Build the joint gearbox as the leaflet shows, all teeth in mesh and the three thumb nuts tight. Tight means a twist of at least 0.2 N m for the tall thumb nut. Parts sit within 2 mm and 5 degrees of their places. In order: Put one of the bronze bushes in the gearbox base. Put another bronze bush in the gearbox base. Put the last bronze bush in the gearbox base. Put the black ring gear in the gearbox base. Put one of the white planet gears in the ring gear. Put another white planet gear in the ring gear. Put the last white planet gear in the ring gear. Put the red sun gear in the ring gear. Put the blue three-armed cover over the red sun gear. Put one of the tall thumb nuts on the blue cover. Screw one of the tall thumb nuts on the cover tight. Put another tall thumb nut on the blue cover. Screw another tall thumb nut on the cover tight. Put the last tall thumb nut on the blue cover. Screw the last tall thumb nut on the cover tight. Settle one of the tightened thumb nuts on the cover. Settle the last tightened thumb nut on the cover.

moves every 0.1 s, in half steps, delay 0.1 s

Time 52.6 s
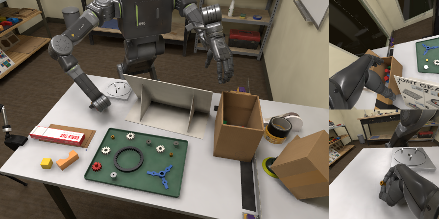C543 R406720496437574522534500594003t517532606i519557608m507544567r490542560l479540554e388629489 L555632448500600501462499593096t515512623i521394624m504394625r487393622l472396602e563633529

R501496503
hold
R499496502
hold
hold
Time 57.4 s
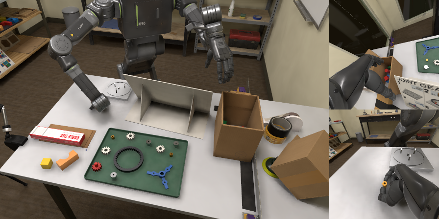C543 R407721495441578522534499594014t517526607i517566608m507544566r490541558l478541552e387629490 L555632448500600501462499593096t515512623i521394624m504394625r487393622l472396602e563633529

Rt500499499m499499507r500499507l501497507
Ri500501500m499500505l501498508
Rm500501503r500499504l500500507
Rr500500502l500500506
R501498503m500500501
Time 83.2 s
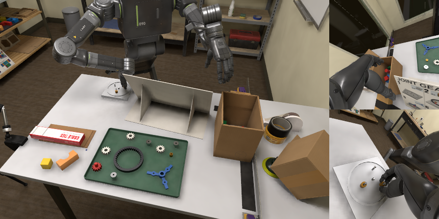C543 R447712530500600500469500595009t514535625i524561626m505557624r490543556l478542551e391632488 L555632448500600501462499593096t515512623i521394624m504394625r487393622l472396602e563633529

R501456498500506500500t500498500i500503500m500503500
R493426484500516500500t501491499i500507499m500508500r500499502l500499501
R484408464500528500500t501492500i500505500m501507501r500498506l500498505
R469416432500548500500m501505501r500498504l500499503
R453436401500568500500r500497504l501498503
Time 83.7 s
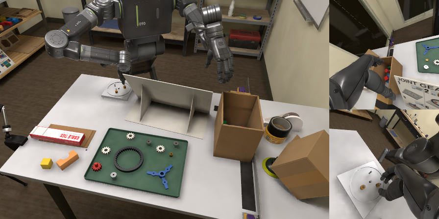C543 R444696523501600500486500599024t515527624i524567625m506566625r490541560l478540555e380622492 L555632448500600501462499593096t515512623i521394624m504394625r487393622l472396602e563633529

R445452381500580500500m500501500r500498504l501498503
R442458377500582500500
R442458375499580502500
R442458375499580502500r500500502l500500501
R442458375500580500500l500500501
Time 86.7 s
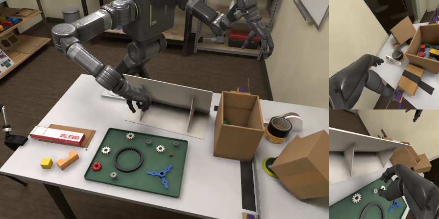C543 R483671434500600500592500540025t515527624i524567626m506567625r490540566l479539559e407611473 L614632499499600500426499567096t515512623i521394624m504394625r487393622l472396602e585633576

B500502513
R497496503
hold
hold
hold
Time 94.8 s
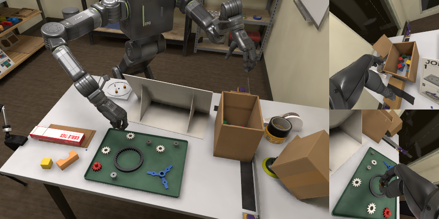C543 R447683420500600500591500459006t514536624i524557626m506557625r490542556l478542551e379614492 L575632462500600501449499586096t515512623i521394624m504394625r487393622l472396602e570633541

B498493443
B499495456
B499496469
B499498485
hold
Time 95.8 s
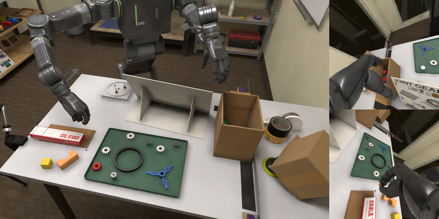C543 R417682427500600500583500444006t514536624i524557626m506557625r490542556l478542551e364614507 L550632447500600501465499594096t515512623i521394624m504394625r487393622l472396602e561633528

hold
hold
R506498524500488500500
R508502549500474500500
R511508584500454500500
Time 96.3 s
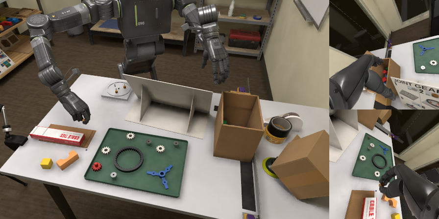C543 R418683431500600500587500450006t514536624i524557626m506557625r490542556l478542551e363614508 L550632447500600501465499594096t515512623i521394624m504394625r487393622l472396602e561633528

R513514611500438500500
R517516630500428500500
R518516637500422500500
R521514640500420500500
R520514642500418500500
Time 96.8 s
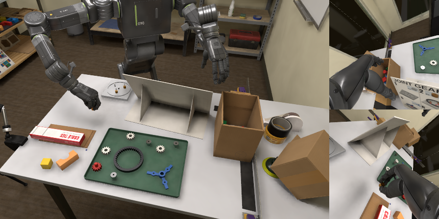C543 R421687459500600499600500505006t514536624i524557626m506557625r490542556l478542551e356614516 L550632447500600501465499594096t515512623i521394624m504394625r487393622l472396602e561633528

R520516644502418501500
R519518646502418501500
R518518643502418501500
R518516643503418499500
R518516643502418501500e506502490
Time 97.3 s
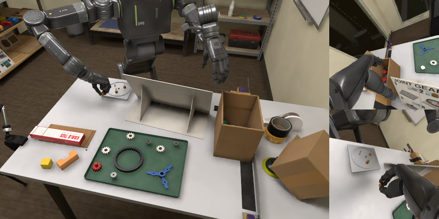C543 R426691493500600499575500566006t514536624i524557626m506557625r490542556l478542551e354614519 L550632447500600501465499594096t515512623i521394624m504394625r487393622l472396602e560633528

R519516641502420501500
R519516641500420500500t504511497r500501500
R517518640502420501500
R516524625502428501500
R514528600500442500500
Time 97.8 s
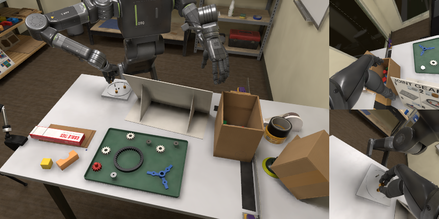C543 R430696525500600500521500598006t515535625i524557626m506556625r490543556l478542551e359619513 L550632447500600501465499594096t515512623i521394624m504394625r487393622l472396602e560633528

R511532565500464500500
R506528533500482500500
R503520510
R501512503
hold
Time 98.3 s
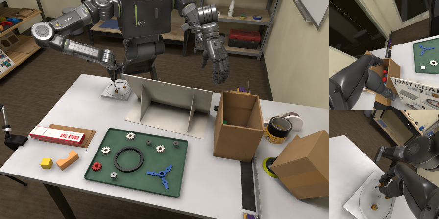C543 R431702534500600500504500600006t515535625i524557626m506556625r490543556l478542551e364624508 L550632447500600501465499594096t515512623i521394624m504394625r487393622l472396602e560633528

Rt502512496m499497498
hold
hold
hold
hold
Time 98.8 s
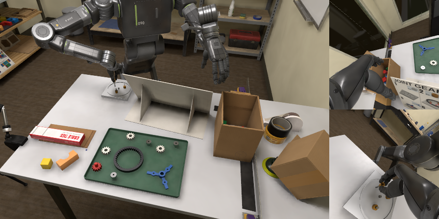C543 R431703534500600500504500600005t515536624i524557626m505557624r490543556l478542551e364624508 L550632447500600501465499594096t515512623i521394624m504394625r487393622l472396602e560633528

R502500501
hold
Rt501511497m500497499
hold
hold
R499500502500498500500
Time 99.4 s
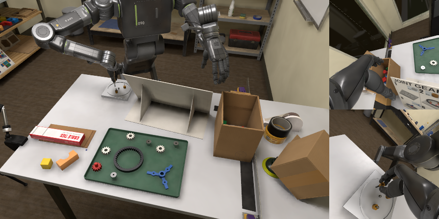C543 R431703533500600500504500600005t514536624i524557626m505557625r490543556l478542551e364624508 L550632447500600501465499594096t515512623i521394624m504394625r487393622l472396602e560633528

R499502502502498501500
R499504502
R501504503
R501504503
R501502503
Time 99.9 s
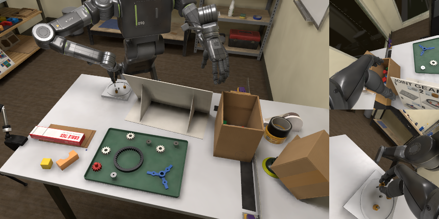C543 R431704533500600501503499600005t514536624i524557626m505557625r490543556l478542551e364625508 L550632447500600501465499594096t515512623i521394624m504394625r487393622l472396602e560633528

R501502503
R501502503
R501502503
R501502503
R501504503
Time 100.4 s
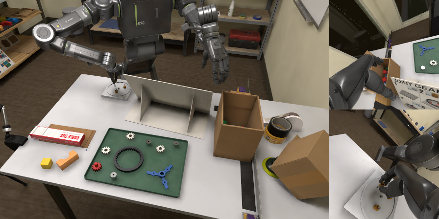C543 R431705533500600501503499600005t514536624i524557626m505557625r490543556l478542551e365625508 L550632447500600501465499594096t515512623i521394624m504394625r487393622l472396602e560633528

R501506503
R501508503t502512496m501496498
R501510503
R501510503
R499510502t502510497
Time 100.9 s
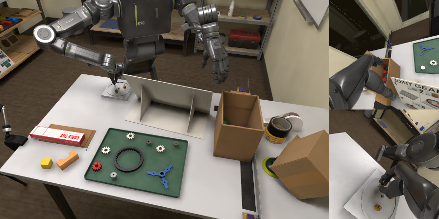C543 R431707533500600501503499600006t514536624i524556626m506557625r490543556l478542551e365626507 L550632447500600501465499594096t515512623i521394624m504394625r487393622l472396602e560633528

R499510502t502509498i499494498m500497499
R499510502
R501510503t502510497i499494498
R501510503
R501510503t503511496i498493497
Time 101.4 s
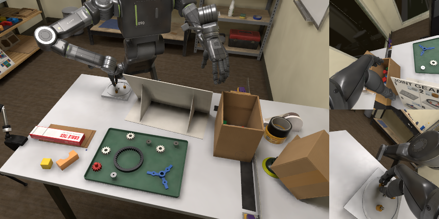C543 R431710533500600501503499600006t513536625i525556626m507557625r490543556l478542551e366628507 L550632447500600501465499594096t515512623i521394624m504394625r487393622l472396602e560633528

R501510503t503509497i498494498
R501506503
hold
hold
Rt502508498i499495498m500498499
Rt501503500i500498500m500499500
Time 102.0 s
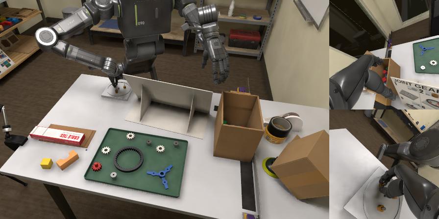C543 R431712533500600501503499600006t513535624i524556626m507557625r490543556l478542551e366628507 L550632447500600501465499594096t515512623i521394624m504394625r487393622l472396602e560633528

R499496502t500499500i500501500m500501500
R499492502t500499500i500501500m500502500
R499476502500502500500t500498500i499502500m500502500
R501460496500506500500t500498500i500503500m500502500
R503442467500524500500t501495500i500507500m500505500r500499501l500499501
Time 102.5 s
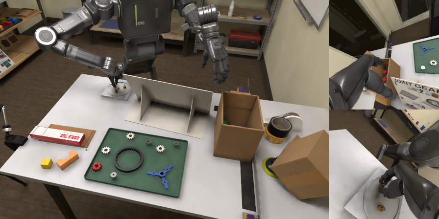C543 R431709533500600501504499600011t513533625i524558626m507560625r490543556l478542551e365626508 L550632447500600501465499594096t515512623i521394624m504394625r487393622l472396602e560633528

R501440429500544500500t501493499i500510499m500508500r500500503
R500452392500564500500t501495499i499507499m500506500r500498506l500498505
R499472374500574500500r500499503l500499504
R501488364500580500500t501499500r500497504
R504496361498580499500r500498503l500500502
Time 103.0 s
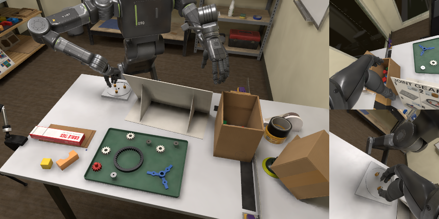C543 R431699512501600501546499589026t514526624i523568625m507567625r490541561l478540555e358619514 L550632447500600501465499594096t515512623i521394624m504394625r487393622l472396602e560633528

R515498362497580501500r500499503
R524498365497580501500r500500502l500500502
R536498368497580501500e519504473
R542500370498582499500r500501502l501499502e526504467
R550500371498582499500
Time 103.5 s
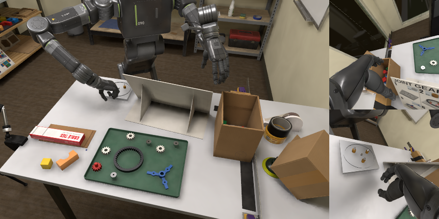C543 R435699480500600500591499542027t515526624i523568625m507567625r490539565l478540558e362619510 L550632447500600501465499594096t515512623i521394624m504394625r487393622l472396602e560633528

R553500375498580499500
R556500376497580501500
R559500375497580501500
R560498373497582501500e561500445
R559496375497580501500e570492440
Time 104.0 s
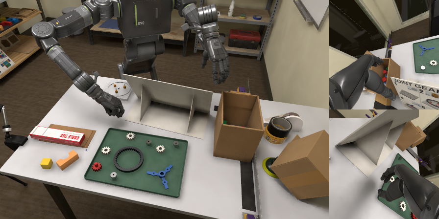C543 R447699449500600500598500478027t515526624i523568625m507567625r490540566l479539559e372622499 L550632447500600501465499594096t515512623i521394624m504394625r487393622l472396602e560633528

R560494373497582501500e581488438
R561498376497580501500e593494440
R561498376497582501500
R559504381497578501500
R555516391497572501500
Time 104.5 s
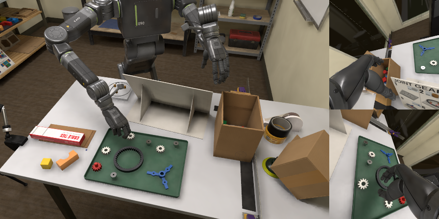C543 R460699419500600501563501422027t515526624i523568625m507567625r490540566l479539559e395621486 L550632447500600501465499594096t515512623i521394624m504394625r487393622l472396602e560633528

R546530408496560500500
R529534443497540503500
R514530476497520503500
R503520497
R501512503497502501500
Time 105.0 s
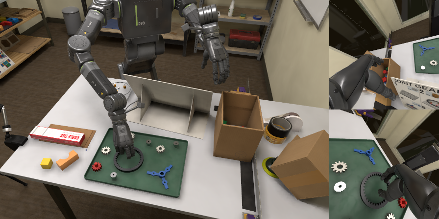C543 R467706403500600501532501405027t515526624i523568625m507567625r490540566l479539559e412627482 L550632447500600501465499594096t515512623i521394624m504394625r487393622l472396602e560633528

R501506503
hold
hold
hold
hold
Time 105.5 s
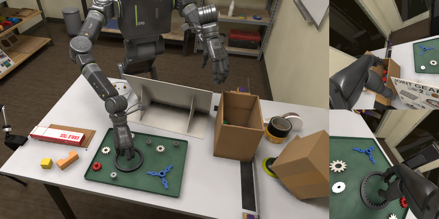C543 R467707403500600500531500405027t515526624i523568625m507567625r490540566l479539559e413628482 L550632447500600501465499594096t515512623i521394624m504394625r487393622l472396602e560633528

hold
hold
R500494504
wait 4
Rt500493502i501510501m500504501r500500501
Rt499473501i500526499m500520500r499502515l500499504
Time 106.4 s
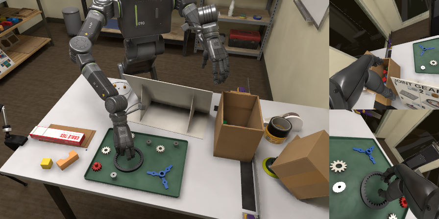C543 R467707403500600500531500405027t515525624i523568625m507567625r490540566l479539559e412628482 L550632447500600501465499594096t515512623i521394624m504394625r487393622l472396602e560633528

Rt499456494i499549488m499539495r496523540l499506529
Rt500454486i497545485m498550486r494563544l494540545
Rt499466483i498533484m497541483r496579522l488578524
Rt498482487m498523488r500563496l492577492
Rt501493493m499509494r503530489l496541481
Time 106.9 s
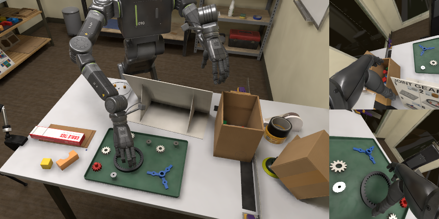C543 R467707403500600500531500405096t514469611i522627610m504626611r485611614l470598603e412628482 L550632447500600501465499594096t515512623i521394624m504394625r487393622l472396602e560633528

Rt502497496r502512493l502511490
R501500503l501505494
R501510503
R501522503l499502497
R501534503e519518501
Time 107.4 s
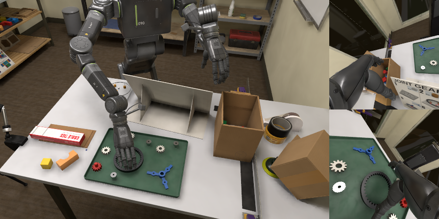C543 R467708403499600500531500405096t515464606i522630607m504630608r487631604l469625583e413629482 L550632447500600501465499594096t515512623i521394624m504394625r487393622l472396602e560633528

R501538503e521520502
R500536504e520522504
R501528503l500500501e517520505
R501518503e514514503
R501512503e510510502
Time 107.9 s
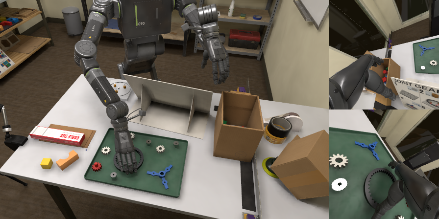C543 R467717403500600500531500405096t515464606i522630607m504630608r487631604l469625583e417633483 L550632447500600501465499594096t515512623i521394624m504394625r487393622l472396602e560633528

Re507506503
Rl500500499
hold
Rl500501499
Rl501499501
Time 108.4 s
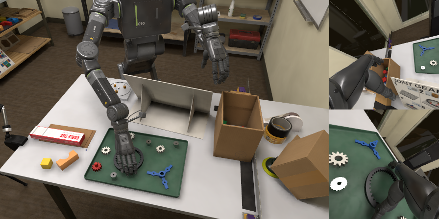C543 R467718403500600500531500405096t515464606i522630607m504630608r487631604l469625583e418634483 L550632447500600501465499594096t515512623i521394624m504394625r487393622l472396602e560633528

Rt500504505i499494505m500495504r500495505l502496505
R500494504
Ri500494505m500495504r500495504
R499494502t500503503i500494505m500496504r500495504l501498502
R499496502498500499500t500503502i500494504m500496504r500495504l501498502
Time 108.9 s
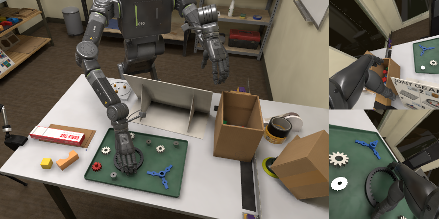C543 R467718403500600500531500405096t515468611i521623613m504625613r487625609l471621588e417634483 L550632447500600501465499594096t515512623i521394624m504394625r487393622l472396602e560633528

R501496503t500504503i500493505m500495504r500495504l501498502
Rt500503502i500494504m500495504r500495504l501498502
Rt500503502i500499500m500495504r500495504l501498502
Rt500498498m500495503r500495504l500498502
Ri500501499m500494503r500494504l500498502
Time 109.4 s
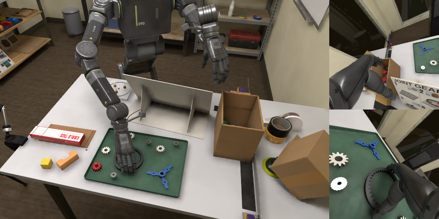C543 R467718403500600499531499405096t515472614i521617617m504618619r487617616l472618591e417634483 L550632447500600501465499594096t515512623i521394624m504394625r487393622l472396602e560633528

Rt500504502i500497501m500498500l500495505
Rt500515508i500492504m500495501r500497501l500492507
Rt501523510i500487505m500493501r500496501
Rt500523509i500487505m500491502r500493502
Rt500524508i499485505m500489503l500498502
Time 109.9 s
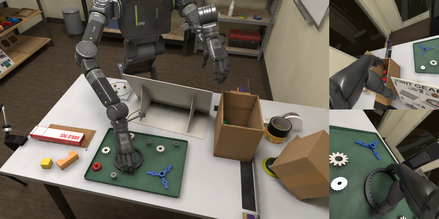C543 R467718403500600499531499405096t516475616i521615618m504616620r487613618l471609599e417634483 L550632447500600501465499594096t515512623i521394624m504394625r487393622l472396602e560633528

R501496503t499524507m501488503r501493502l500497502
R501478503500500500500t498523506
R501456503500498500500t496522506i500484506m501487503
R498422506498492499500
R490404520498484499500t494520506i499483506r501492503l500503498
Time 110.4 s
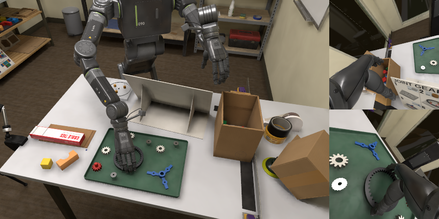C543 R467713403500600500532500405096t517477617i521615619m503616620r487614618l472604603e413630482 L550632447500600501465499594096t515512623i521394624m504394625r487393622l472396602e560633528

R469412555500464500500e403442511
R448440591502444501500e377452528
R434468616502430501500t496520506r501491503e367468546
R430486625501424498500e376486556
R432494626501424498500
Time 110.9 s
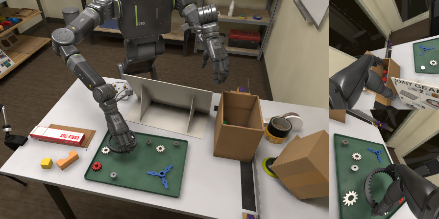C543 R457698420500600499565500424096t516476617i521615619m504616620r487613619l473605602e386620490 L550632447500600501465499594096t515512623i521394624m504394625r487393622l472396602e560633528

R430498627501424498500
R432498626502424501500t495519506m502487503r501490503
R432496626501424498500
R432498626501424498500
R432498626503424499500
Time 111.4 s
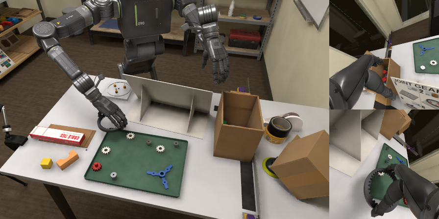C543 R441698449501600499597499475096t515475617i521614619m504615621r487612619l472605602e365620506 L550632447500600501465499594096t515512623i521394624m504394625r487393622l472396602e560633528

R433500628502424501500t496519506i499485505e456484551
R440498629502424501500
R451498633503424499500
R466500639503424499500t496518505
R484498640503424499500
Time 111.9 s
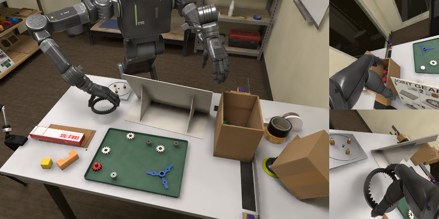C543 R428698479501600500593499536096t515475617i522614620m504615621r487612619l472605602e356616517 L550632447500600501465499594096t515512623i521394624m504394625r487393622l472396602e560633529

R500498640500424500500
R519498639500424500500
R532502640502424501500t496516505m501486503r501489503
R544510638502424501500e530526458
R543520629502428501500
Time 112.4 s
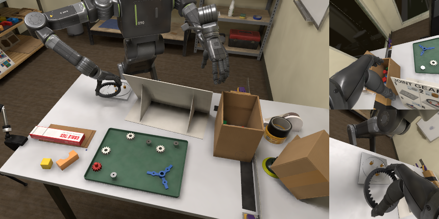C543 R430698511501600500555499583096t515475617i522614620m504615621r487612619l472605602e357618516 L550632447500600501465499594096t515512623i521394624m504394625r487393622l472396602e560633528

R534540598501444498500
R521554565503464499500
R509552532502482501500
R504538512
R503520503
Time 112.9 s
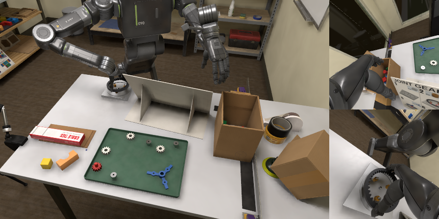C543 R436709529501600501523499597096t515475617i522614620m504615621r487612619l472605601e365627508 L550632447500600501465499594096t515512623i521394624m504394625r487393622l472396602e560633528

R501510503
hold
hold
R502498501i498486504r501488503
hold
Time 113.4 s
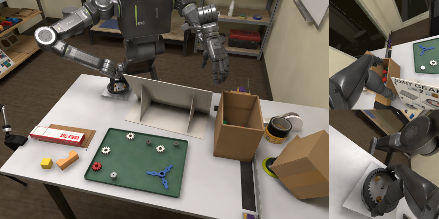C543 R436711529501600502523498597096t515475617i521614620m504615621r487612619l472605601e366628507 L550632447500600501465499594096t515512623i521394624m504394625r487393622l472396602e560633528

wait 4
R502498501
hold
hold
R501500503
R503502503499498504500
R504504501500498506500
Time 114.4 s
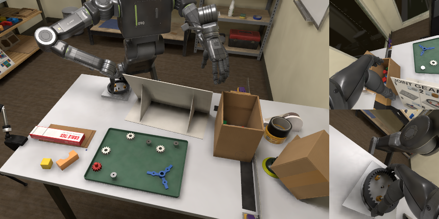C543 R436712529500600501523499597096t516475617i521614619m504615621r487612619l472606601e366628507 L550632447500600501465499594096t515512623i521394624m504394625r487393622l472396602e560633528

R504504501m502486503r502488504
R502504501
R500504504
R501504503r502485504
R501498503
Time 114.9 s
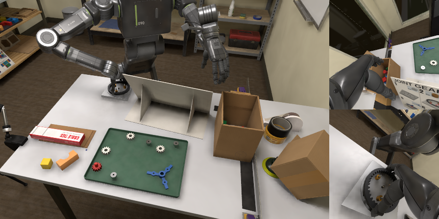C543 R437713529498600502522499597096t516475617i521613619m504615621r488612620l472606601e368630506 L550632447500600501465499594096t515512623i521394624m504394625r487393622l472396602e560633528

hold
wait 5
R499498502
hold
R497500501499500502500
hold
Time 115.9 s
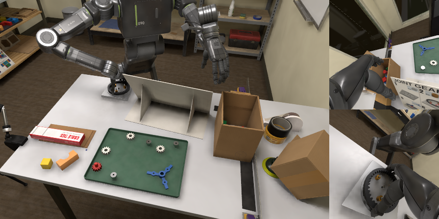C543 R437713529498600502522499597096t516475617i521613620m504615621r488611620l472606601e368629506 L550632447500600501465499594096t515512623i521394624m504394625r487393622l472396602e560633528

R497500503
hold
hold
R501500503
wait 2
R501500503
